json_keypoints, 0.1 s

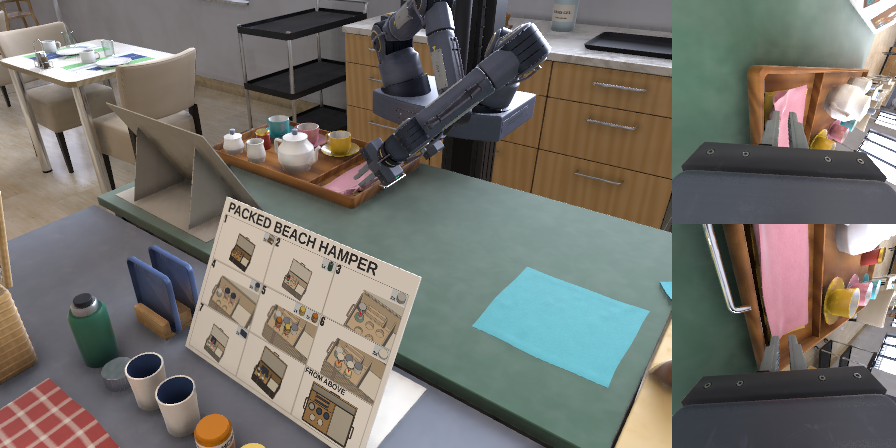R 327 29 60, 0 -70 -71, 0 -71 70, 12. L 534 28 61, 0 -70 -71, -1 -71 70, 12. Base. Camera 1591 838 711, -65 -56 -51, -63 77 -3
{"right": {"points": [327.8, 113.3, 145.8, 327.3, 40.8, 48.8, 327.3, 17.7, 71.4]}, "left": {"points": [533.4, 112.4, 146.8, 533.7, 16.9, 72.3, 533.9, 39.8, 50.0]}, "base": [0.0, 0.0, 0.000]}

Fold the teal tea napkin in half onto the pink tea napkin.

{"right": {"points": [329.4, 123.3, 162.0, 328.9, 63.9, 56.0, 328.8, 34.2, 79.5]}, "left": {"points": [535.7, 122.4, 162.2, 536.0, 32.9, 80.1, 536.2, 62.6, 56.4]}}
